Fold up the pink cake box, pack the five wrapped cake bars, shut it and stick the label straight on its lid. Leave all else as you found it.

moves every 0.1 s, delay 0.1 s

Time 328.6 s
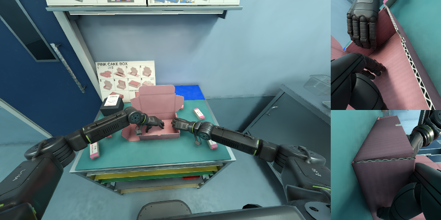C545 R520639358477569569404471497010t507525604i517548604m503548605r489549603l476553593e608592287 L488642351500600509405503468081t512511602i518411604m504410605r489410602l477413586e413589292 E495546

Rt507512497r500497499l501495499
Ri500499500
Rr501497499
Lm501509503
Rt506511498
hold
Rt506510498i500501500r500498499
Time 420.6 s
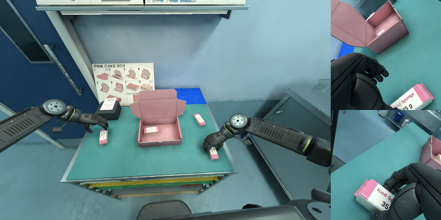C546 R565640316503598483401500484031t514517604i518561605m504560605r490559602l477559592e625572273 L416622336500600500405500470058t512496605i518426605m503426605r490425602l477423591e380567260 E495546

R497473501500503500500m500496499
R492448504501507500500
R481434510501516501500
R470438515501524501500
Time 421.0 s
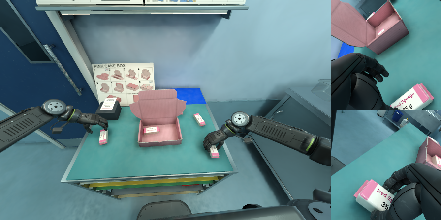C546 R563631317502599483401500489031t513516605i518560605m504560605r490559602l477559592e626568271 L416622336500600500405500470058t512496605i518426605m503426605r490425602l477423591e380567259 E495546

R461455521501532502500
R455472524501536503500
R453486526501538503500
R452493526502539503500
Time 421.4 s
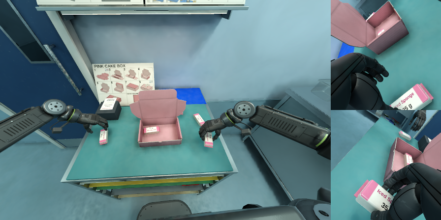C546 R552618324496599485402500522031t513516605i518561605m504560605r490559602l477558592e625568274 L416622336500600500405500470058t512496605i518426605m503426605r490425602l477423591e380567260 E495546

R451496526502540503500
R450497526503540503500
R449497526503540503500
R449498527503540503500
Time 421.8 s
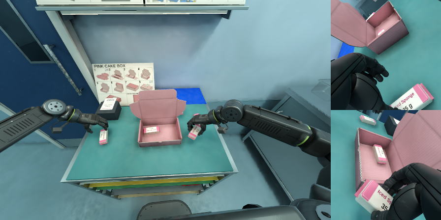C546 R536617333489599489420498561031t513516605i518560605m504560605r490559602l477558591e620573282 L416622336500600500405500470058t512496605i518426605m503426605r490425602l477423591e380567260 E495546

R450497527504540503500
R450498527504540503500
R450500527504541503500e444532540
R451507526503540503500e440523541
